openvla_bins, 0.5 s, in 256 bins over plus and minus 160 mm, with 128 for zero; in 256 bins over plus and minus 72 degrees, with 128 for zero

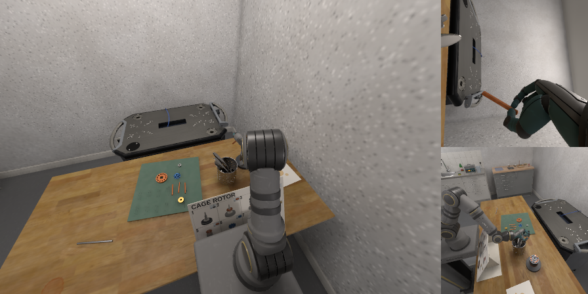R 104 -54 811, 19 -17 97, -69 -73 1, 0, tips 16 31 91, 17 46 91, 6 38 52. Base. Camera 818, 0 -71 -71

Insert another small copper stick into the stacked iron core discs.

163 127 150 135 126 92 0 128 128 128 128 128 128 128 128 128 128 128 128
